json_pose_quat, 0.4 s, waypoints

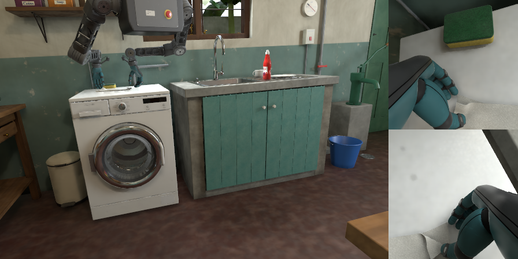R 420 -21 882, -7 47 -88, 13 -87 -47, 35, tips 15 22 124, 21 71 125, 4 71 125, -13 71 122. L 558 163 883, -47 -4 -88, -88 -7 47, 34, tips 15 -22 125, 21 -71 125, 4 -71 126, -13 -72 122. Base. Camera -1284 661 1023, 78 -56 -28, -59 -80 -5
{"right": {"position": [0.420, -0.021, 0.882], "rotation": [0.242, -0.967, -0.073, 0.017], "gripper": 0.035, "thumb": [0.015, 0.022, 0.124], "index": [0.021, 0.071, 0.125], "middle": [0.004, 0.071, 0.125], "ring": [-0.013, 0.071, 0.122]}, "left": {"position": [0.558, 0.163, 0.883], "rotation": [0.178, 0.714, -0.657, -0.165], "gripper": 0.034, "thumb": [0.015, -0.022, 0.125], "index": [0.021, -0.071, 0.125], "middle": [0.004, -0.071, 0.126], "ring": [-0.013, -0.072, 0.122]}, "base": [0.000, 0.000, 0.000]}

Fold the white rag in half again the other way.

{"right": {"position": [0.418, -0.013, 0.906], "rotation": [0.153, -0.971, -0.182, 0.026], "thumb": [0.015, 0.021, 0.124], "middle": [0.004, 0.072, 0.125], "ring": [-0.013, 0.072, 0.122]}, "left": {"position": [0.558, 0.163, 0.894], "rotation": [0.120, 0.695, -0.699, -0.119], "gripper": 0.035, "middle": [0.004, -0.072, 0.125], "ring": [-0.013, -0.071, 0.122]}}
